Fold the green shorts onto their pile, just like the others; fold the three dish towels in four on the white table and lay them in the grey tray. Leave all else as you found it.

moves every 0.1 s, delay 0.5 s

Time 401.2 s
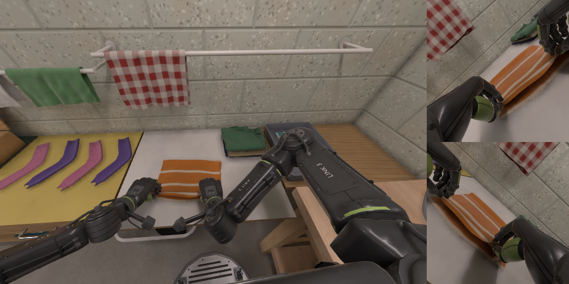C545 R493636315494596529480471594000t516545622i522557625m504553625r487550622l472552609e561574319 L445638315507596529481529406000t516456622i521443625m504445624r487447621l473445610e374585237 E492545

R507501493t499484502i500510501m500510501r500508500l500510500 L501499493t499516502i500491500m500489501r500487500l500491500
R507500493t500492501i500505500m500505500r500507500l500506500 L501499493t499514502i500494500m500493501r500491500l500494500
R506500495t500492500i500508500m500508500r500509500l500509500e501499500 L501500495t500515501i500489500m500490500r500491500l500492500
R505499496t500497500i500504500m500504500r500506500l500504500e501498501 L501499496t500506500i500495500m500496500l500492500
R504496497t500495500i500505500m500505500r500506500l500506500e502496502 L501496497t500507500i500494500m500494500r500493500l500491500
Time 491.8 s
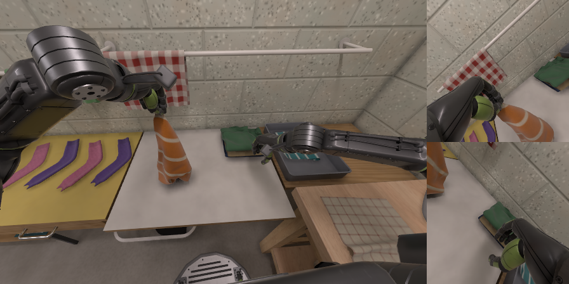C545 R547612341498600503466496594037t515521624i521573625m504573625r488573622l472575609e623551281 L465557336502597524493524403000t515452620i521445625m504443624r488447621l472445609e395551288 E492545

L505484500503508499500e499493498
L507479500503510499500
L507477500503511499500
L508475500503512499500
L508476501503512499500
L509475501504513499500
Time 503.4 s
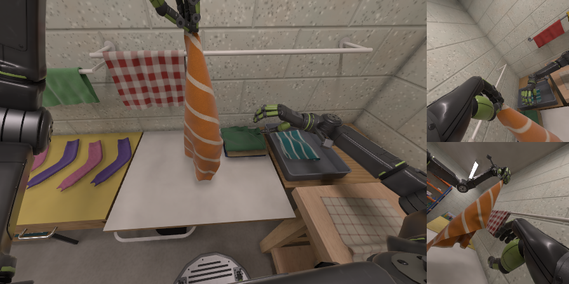C545 R545585356420558518444418511045t515517624i521577625m504577625r487578621l473580610e620579278 L489511341543588520420547462000t515452621i522445625m504443624r488448621l472446609e413540298 E492545

hold
hold
hold
hold
hold
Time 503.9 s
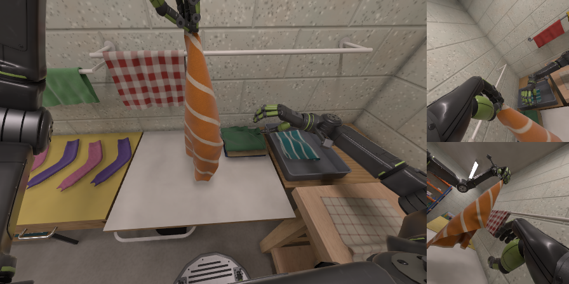C545 R545585356420558518444418511045t515517624i521577625m504577625r487578621l473580610e620579278 L489511341543588520420547462000t515452621i522445625m504443624r488448621l472446609e413540298 E492545

hold
hold
hold
hold
hold
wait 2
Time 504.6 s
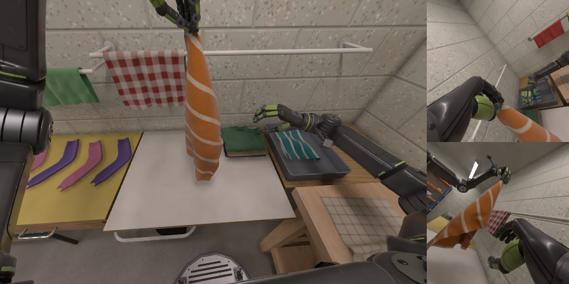C545 R545585356420558517444418511045t515517624i521577625m504577625r487578621l473580610e620579278 L489511341543588520420547462000t515452621i522445625m504443624r488448621l472446609e413540298 E492545

hold
hold
hold
hold
hold
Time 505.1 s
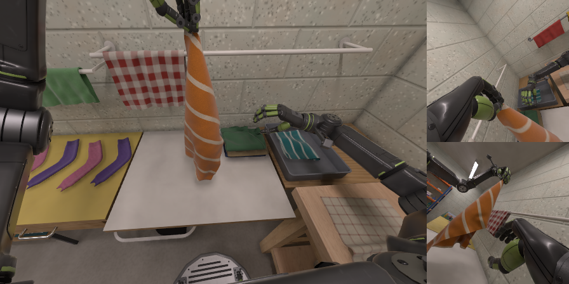C545 R545585356420558517444418511045t515517624i521577625m504577625r487578621l473580610e620579278 L489511341543588520420547462000t515452621i522445625m504443624r488448621l472446609e413540298 E492545

hold
hold
hold
R498499499499500500500t500499500
R497501498496502497500 L497499498501502501500
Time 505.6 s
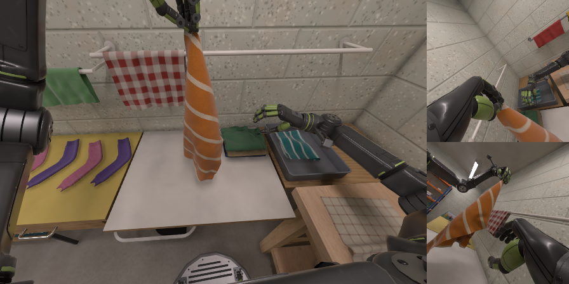C545 R545585356420558517444418511045t515517624i521577625m504577625r487578621l473580610e620579278 L489511341543588520420547462000t515452621i522445625m504443624r488448621l472446609e413540298 E492545

R496503497493505494500i500501500r500501500l500501500e503498496 L495499497503505502500
R495504496491506493500e504499493 L494498496503506502500
R494505495490507493500m500501500e503498496 L494499497503507502500
R493505496489507493500e504495496 L493499497504507503500
R492506496488508493500t500499500i500501500r500501500l500501500e503494498 L493499497504508503500
R492507496487508493500 L493498496504508503500
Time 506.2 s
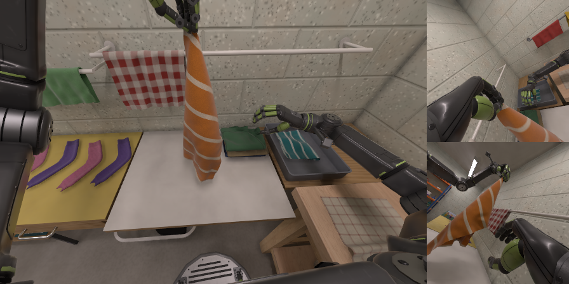C545 R544585356422561517442420516046t515516624i521577625m504577625r487578621l473580610e620578277 L489511341542588520419547465000t515452621i522445625m504443624r488448621l472446609e413540298 E492545

R491507496486509494500t500499500m500501500r500501500 L493498496504509504500
R491506496486509495500 L493499496504509504500
R490506495486510496500t500499500i500501500m500501500r500501500l500501500 L493499496505509504500
R490506496486511497500 L493499495505509504500
R490506496486511499500t501499500m500501500r500501500 L494498495504510504500
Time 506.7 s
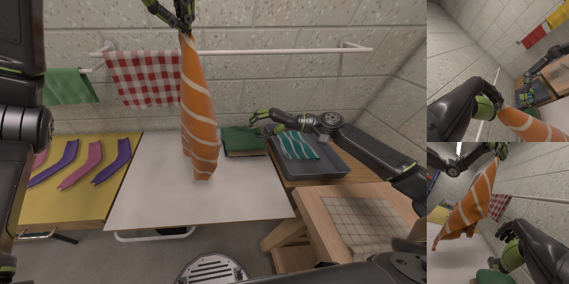C545 R542589354432572513436433537047t515516624i521578625m504578625r487579621l473581610e623576275 L486510340541589520413545477000t515452621i522445625m504443624r488448621l472446609e414539298 E492545

R490506496486511500500 L495498495504510504500
R489506496486511501500t500499500i500501500m500501500r500501500l500501500 L495499495504510504500
R489506496486512502500t500499500 L494499495504509504500
R489506495486512502500t500498500i500501500m500501500r500501500 L495499495504509504500
R489505495487512503500t500499500 L495499495504509504500
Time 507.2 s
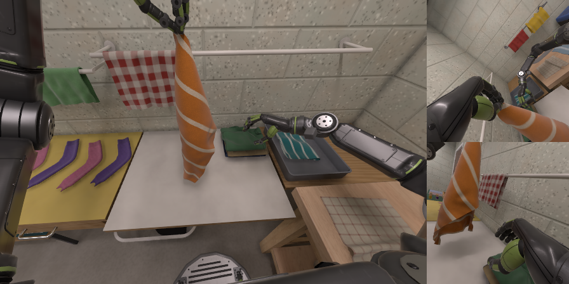C545 R537594352440580503441453566050t514515624i521579625m504579625r487580621l473582610e624570275 L482511339537590521408539498000t515452621i522445625m504443624r488448621l472446609e415538298 E492545

R488505496488512504500t500499500i500501500r500501500l500501500 L496499495504509504500
R489504496488512505500 L496499495504509504500
R489504496489511505500t500499500m500501500 L496499495503508504500
R490504496490511505500 L497499495503507504500e502490498
R490503496491511505500i500501500r500501500 L497499495503507504500e501490497
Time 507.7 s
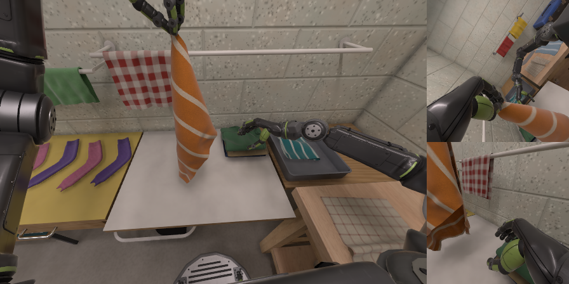C545 R532598350438578496459472587052t515513624i521580625m504581625r487581621l473583610e624567277 L480510337535591522407531517000t515452621i522445625m504443624r488448621l472446609e418534299 E492545

R491502497492511505500 L497498496503506503500e501491497
R492502497493509505500 L498499496502506502500e501493498
R495501497495505503500 L498499497501503502500
hold
R499499499
